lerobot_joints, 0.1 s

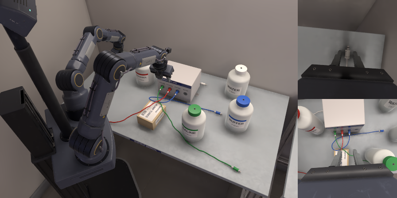R joints -41 42 -15 85 -5 45 -9, 528 54 284, 26 22 -94, 65 -76 0, 36. L joints 49 64 -2 46 -38 57 100, 400 703 15, -22 26 -94, 76 65 0, 36. Torso joints 591. Base. Camera 142 -836 1176, 21 65 -73, 92 -38 -7
{"right_j1.pos": -40.8, "right_j2.pos": 41.8, "right_j3.pos": -15.1, "right_j4.pos": 84.7, "right_j5.pos": -4.9, "right_j6.pos": 44.8, "right_j7.pos": -9.5, "right_grip.pos": 32, "left_j1.pos": 49.0, "left_j2.pos": 64.0, "left_j3.pos": -1.7, "left_j4.pos": 45.7, "left_j5.pos": -37.7, "left_j6.pos": 56.9, "left_j7.pos": 100.5, "left_grip.pos": 33, "t1.pos": 590.9, "forward.pos": 0.0, "left.pos": 0.0, "turn_left.pos": 0.0}

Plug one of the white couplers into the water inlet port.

{"right_j1.pos": -40.8, "right_j2.pos": 41.8, "right_j3.pos": -15.1, "right_j4.pos": 84.6, "right_j5.pos": -4.9, "right_j6.pos": 44.9, "right_j7.pos": -9.5, "right_grip.pos": 32, "left_j1.pos": 48.9, "left_j2.pos": 64.3, "left_j3.pos": -1.6, "left_j4.pos": 45.3, "left_j5.pos": -37.7, "left_j6.pos": 57.1, "left_j7.pos": 100.3, "left_grip.pos": 0, "t1.pos": 590.8, "forward.pos": 0.2, "left.pos": 0.1, "turn_left.pos": 0.0}
